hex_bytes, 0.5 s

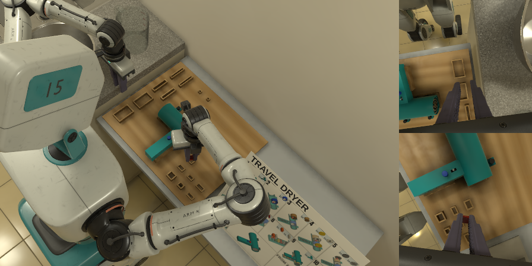R 61 1188 528, 0 100 1, 98 0 18, 13. L -185 1122 754, 0 100 0, -68 -1 74, 23. Base. Camera 1279, 7 89 46, 100 -7 0

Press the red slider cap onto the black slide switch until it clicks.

8847CF796806805365FFE800800800800800800D3A800800800
